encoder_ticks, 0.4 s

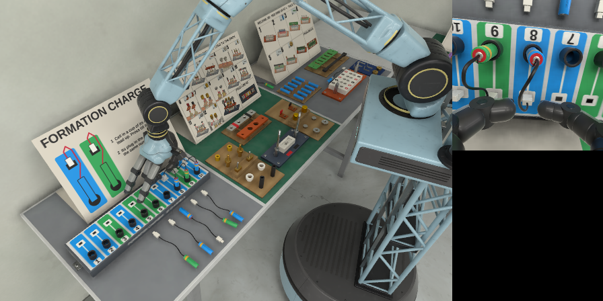R joints -11 56 22 90 -28 37 -28, 719 336 55, 1 4 -100, 27 96 4, 25, tips 0 -26 157, 30 125 156, 0 22 160, -30 124 157. Torso joints 581. Base. Camera 245 956 915, 27 -66 -70, -92 -38 1
1918,2688,2298,3076,1734,2474,1727,25,0,-26,157,30,125,156,0,22,160,-30,124,157,581,0,0,2048

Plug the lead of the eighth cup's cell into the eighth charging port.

1919,2686,2299,3078,1735,2472,1727,24,0,-26,159,30,126,156,0,22,160,-30,125,157,581,0,0,2048
